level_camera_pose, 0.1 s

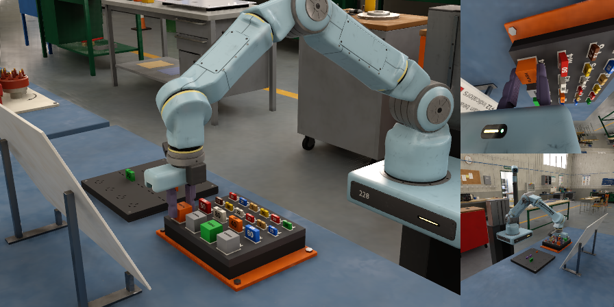R -90 469 990, -1 100 0, 80 1 61, 27. Base. Camera 537, -1 35 94, 100 2 0
R478617497499600500580501561027 B500500500

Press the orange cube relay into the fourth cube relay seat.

R477620497500600501580500561000
